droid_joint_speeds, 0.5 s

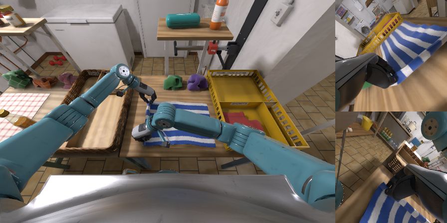R joints 45 9 -74 103 48 -67 -10, 304 112 58, 0 0 -100, 0 100 0, 2, tips 16 40 123, 20 56 125, 4 57 124. L joints 55 20 -47 64 78 -75 -66, 532 110 58, 1 1 -100, -1 100 1, 2, tips 16 -40 123, 21 -57 125, 4 -56 125. Torso joints 338. Base. Head 0 57. Camera 127 0 581, 54 0 -84, 0 -100 0

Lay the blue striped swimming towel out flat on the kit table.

[0.00, -0.02, 0.00, -0.02, 0.00, 0.00, 0.00, 1.00, 0.000, 0.000, 0.000, 0.000, 0.000, 0.000, 0.000, 0.000, 0.000, 0.00, 0.01, 0.00, 0.00, 0.01, 0.00, -0.01, 1.00, 0.000, 0.000, 0.000, 0.000, 0.000, 0.000, 0.000, 0.000, 0.000, 0.000, 0.000, 0.000, 0.000, 0.00, 0.00]
